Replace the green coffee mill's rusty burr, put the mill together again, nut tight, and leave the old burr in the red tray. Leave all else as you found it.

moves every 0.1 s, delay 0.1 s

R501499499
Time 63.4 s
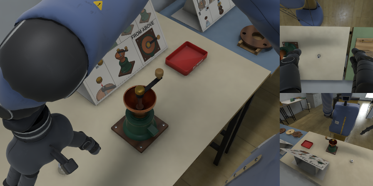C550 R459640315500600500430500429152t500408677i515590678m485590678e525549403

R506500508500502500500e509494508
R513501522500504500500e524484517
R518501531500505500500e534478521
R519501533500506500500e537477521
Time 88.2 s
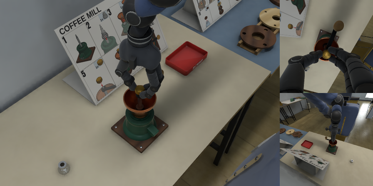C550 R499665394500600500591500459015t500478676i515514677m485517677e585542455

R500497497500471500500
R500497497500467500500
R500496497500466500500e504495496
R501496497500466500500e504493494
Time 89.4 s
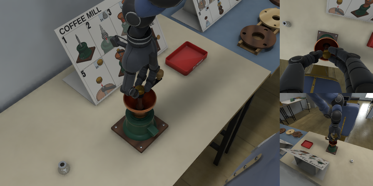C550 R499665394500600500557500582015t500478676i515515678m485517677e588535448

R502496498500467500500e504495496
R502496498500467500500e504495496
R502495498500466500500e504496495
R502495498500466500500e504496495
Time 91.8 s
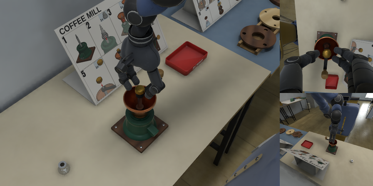C550 R500665394500600500424500565041t500468677i515533678m485529678e591529440

R500499498500503500500i500498500m500501500
R500499498500520500500
R499499498500538500500i500499500e497506508
R499500499500546500500
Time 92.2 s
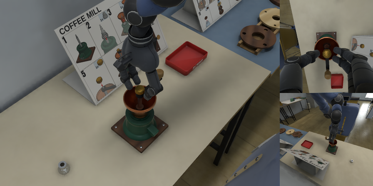C550 R499665394500600500439500579040t500468677i515531678m485530678e590530441

R500499498500548500500
R501499499501547500500e498507508
R500499499500547500500
R500499498500547500500e498507508
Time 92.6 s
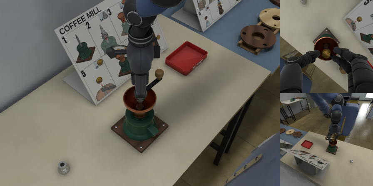C550 R499665394500600500507500600040t500468677i515531678m485530678e589533445

R500499498500548500500
R500499498500547500500e496507508
R500499499500547500500
R500499498500547500500e497508508
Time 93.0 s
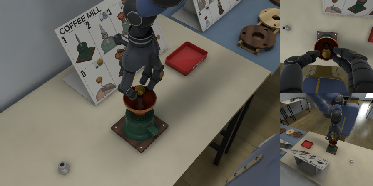C550 R499665394500600500572500570040t500468677i515531678m485530678e588536449

R500500498500548500500
R500500498500547500500e497508507
R500499499500547500500
R500499499500548500500e497507507
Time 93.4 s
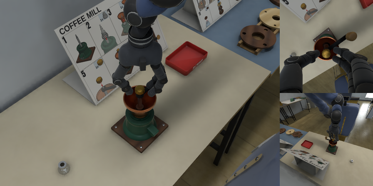C550 R499665394499600500600501504040t500468677i515531678m485530678e587539452

R500499498500547499500
R500499498500547499500
R500499499500547500500e498507507
R500499499500547500500
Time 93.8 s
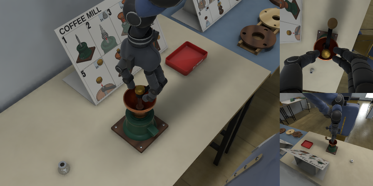C550 R499665394500600500577500437040t500468677i515531678m485530678e585542455

R500499498500547500500e497507506
R500500498500546500500
R500500498500547500500e497508506
R500499499500547500500
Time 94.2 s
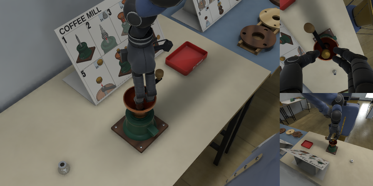C550 R499665394499600500516500401040t500468677i515531678m485530678e584545458

R500499499500548500500e497508506
R500499498500548500500
R500499498500547500500e497507506
R500499499500548500500
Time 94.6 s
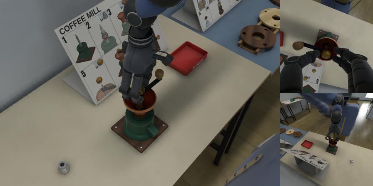C550 R499665394499600500446500416040t500468677i515531678m485530678e583548460

R500499499500548500500e498508506
R500499499500547500500
R500499498500547500500e498507506
R500499498500547500500
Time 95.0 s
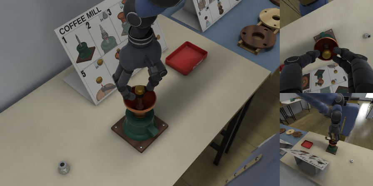C550 R499665394500600500404500473040t500468677i515531678m485530678e582550462

R500499498500536500500
R500500499500517500500e500503503
R500499499500504500500
hold
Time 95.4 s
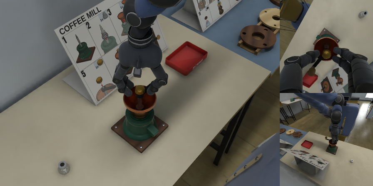C550 R499665394500600500401500515040t500468677i515531678m485530678e580552463

R500499498
Rt500505500i500496500m500496500
hold
Rt500505500i500496500m500496500
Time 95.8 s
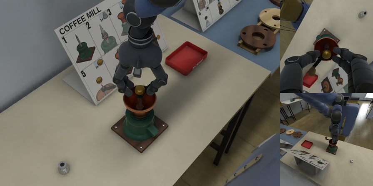C550 R499665394500600500401500515036t500471677i515529678m485529678e581552463

Rt500505500i500496500m500496500
Rt500505500i500496500m500496500
Rt500505500i500496500m500496500
Rt500500499i500496500m500496500
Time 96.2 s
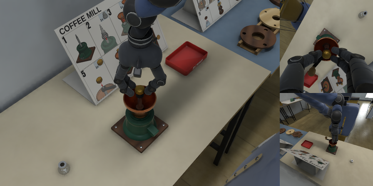C550 R499665394500600500401500515026t500476677i515524678m485524678e581552463

Rt500499499i500496500m500496500
Rt500499500i500496501m500496501
Ri500496500m500496500
Rt500499500i500495500m500495500
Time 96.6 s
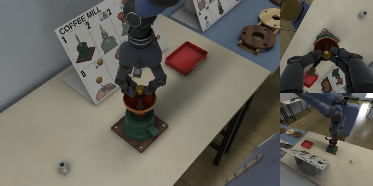C550 R499665394500600500401500515022t500475676i515520678m485520678e581552463

Ri500494500m500499500
hold
Rt500505499i500497499m500496499
Rt500514496i500491496m500488496
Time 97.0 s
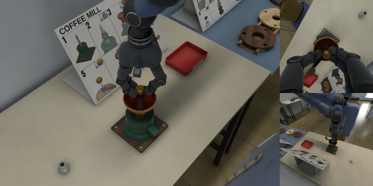C550 R499665394500600500401500515021t500474676i515516679m485519679e581552463

Rt500522491i500484492m500482492
Rt500519492i500485493m500484493
Rt500520492i500484493m500483493
hold
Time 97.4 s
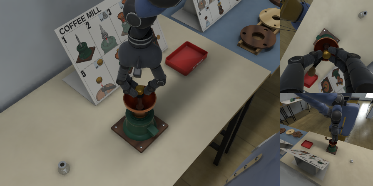C550 R499665394500600500401500515015t500478676i515514677m485516678e581552463

Rt500520492
Rt500521491i500484493m500482493
R500498499500491500500i500483493
R501498499500476500500t500522491m500481493
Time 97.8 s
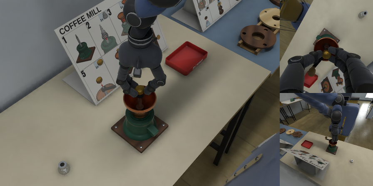C550 R499665394500600500401500513015t500478676i515514677m485516678e581552463

R501498499500466500500e504496498
R501498499500463500500m500481492
R500498499500463500500
R500498499500463500500e503496496
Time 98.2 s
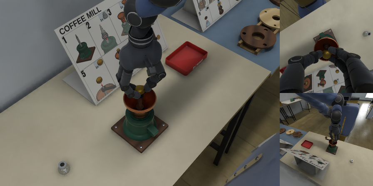C550 R499665394499600500407499463015t500478676i515515678m485517678e582551463

R500498499501463500500
R499497499501462500500
R499497499500462499500e503495496
R500497499500463500500
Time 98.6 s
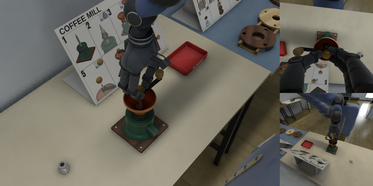C550 R499665394500600500441500419015t500478676i515514678m485516678e583549461

R500497498501463500500
R500497499501462500500e503494495
R500496498500462500500
R500496498500463500500e504494497
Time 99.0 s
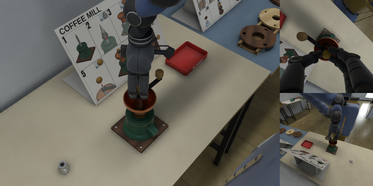C550 R499665394500600500488500401015t500478676i515514678m485516678e584546459

R499497498500463500500e503493495
R499496498501463500500
R499496498501462500500
R499496498500462500500e504495496
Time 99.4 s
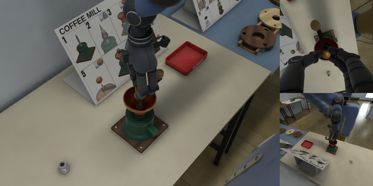C550 R499665394500600500550500413015t500478676i515514678m485516678e584544456

R500495497500463500500e505494496
R500495497500463500500e504495496
R500495497500471500500e504496497
R500495497500487501500
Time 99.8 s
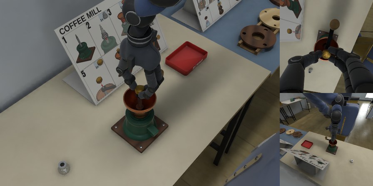C550 R499665394500600500585500448015t500477676i515514678m485516678e585541454

R500496497500497501500
Rt500523490
hold
R500495497500493500500
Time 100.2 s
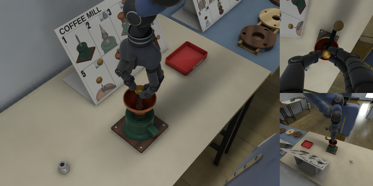C550 R499665394500600500591500459015t500477676i515514678m485516678e586541454

R499495498500479500500
R499496498500469500500e502495495
R499496498500466500500e503493494
R499496498500466500500e503495495
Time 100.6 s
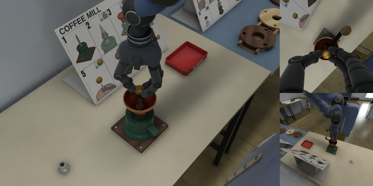C550 R499665394500600500600500492015t500478676i515514678m485516678e586540453

R499496498500467501500e504496496
R499496497500466501500
R499496497500466500500
R499496497500466500500
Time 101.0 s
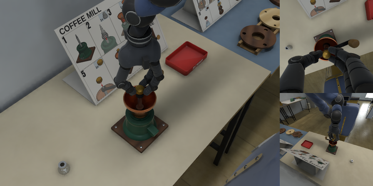C550 R499665394500600500591500542015t500478676i515514678m485516678e587537450

R499496497500466501500e504495494
R500496497500467501500e505494493
R500495497500466500500e504495495
R499496497500466500500e503496496
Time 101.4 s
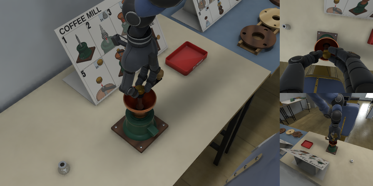C550 R499665394500600500557500582015t500478676i515515678m485517678e587535447

R500496497500466500500e504496496
R500495497500467500500e504495496
R500495497500466500500e505495496
R500495497500466500500e505495497
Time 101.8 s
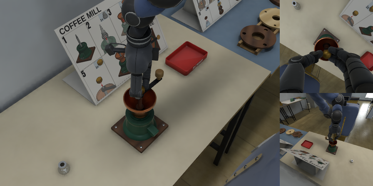C550 R499665394500600500516500599015t500479676i515515678m485517678e588533445

R500495498500466500500e505496497
R501495498500466500500e505495496
R501495497500466500500e506495496
R501495498500467500500e505495496
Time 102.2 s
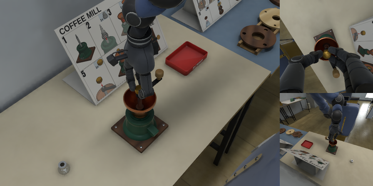C550 R499665394500600501464500593015t500479676i515515678m485517678e589531442

R501495498499467500500e505495495
R501495497500474500500e504496497
R500495498500488500500e502499499
R500495498
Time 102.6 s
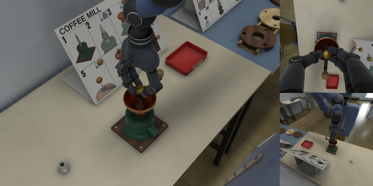C550 R499665393500600500424499565015t500479676i515515678m485517678e590528440

R500495498500500500500
Ri500483493m500479491
hold
R500496498t500511496i500491497m500489496
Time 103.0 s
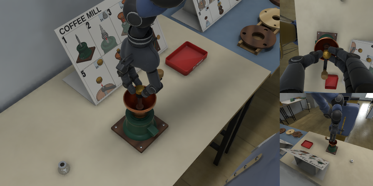C550 R499665394500600500424500565015t500479676i515515678m485517678e590528439

R500497498t500499500i500499500m500499500
R500498498t500499500i500501500m500501500
Rt500498500i500503500m500502500
Rt500497499i500503499m500503499
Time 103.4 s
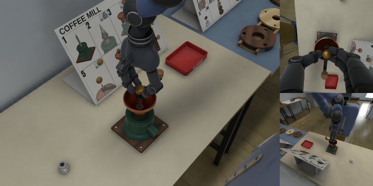C550 R499665393500600500424500565019t500476676i515517679m485519679e590528439

Rt500492500i500512499m500509499
Rt500491500i500514499m500513499
Rt500495501i500511500m500510500
Ri500505500m500504500
